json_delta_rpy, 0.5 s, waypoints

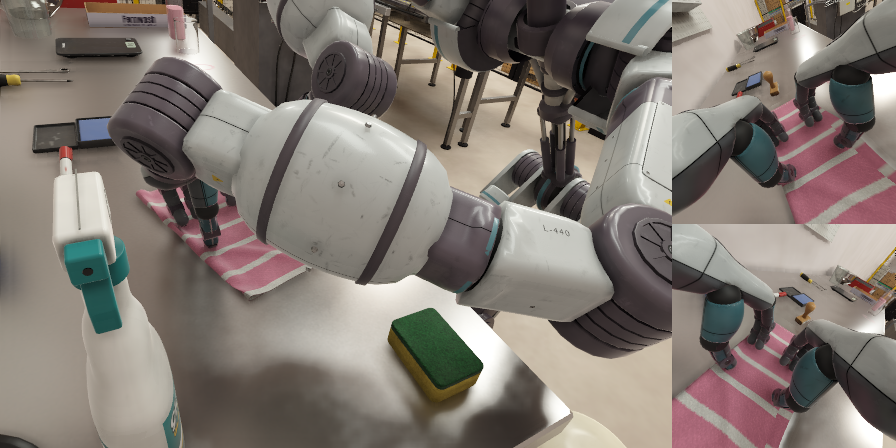R 701 41 26, 16 5 -99, 45 -89 3, 45, tips 21 25 153, 30 91 154, 6 91 155. L 786 67 25, -17 -5 -98, -17 98 -1, 45, tips 21 -26 153, 30 -90 155, 6 -92 155. Camera 880 581 404, -43 -69 -58, -88 46 11

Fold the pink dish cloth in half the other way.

{"right": {"position": {"x": 0.0, "y": 2.5, "z": -9.6}, "grip": 0.30, "thumb": {"thumb_x": 1.0, "thumb_y": 9.1, "thumb_z": -1.0}, "index": {"index_x": -0.5, "index_y": -5.6, "index_z": -0.5}, "middle": {"middle_x": 0.2, "middle_y": -3.1, "middle_z": -1.4}}, "left": {"position": {"x": -0.7, "y": 2.3, "z": -9.2}, "rotation": {"roll": 0.0, "pitch": 0.1, "yaw": 0.0}, "grip": 0.28, "thumb": {"thumb_x": 1.0, "thumb_y": -11.1, "thumb_z": -2.0}, "index": {"index_x": 0.0, "index_y": 6.6, "index_z": -1.0}, "middle": {"middle_x": 0.1, "middle_y": 4.1, "middle_z": -2.0}}}
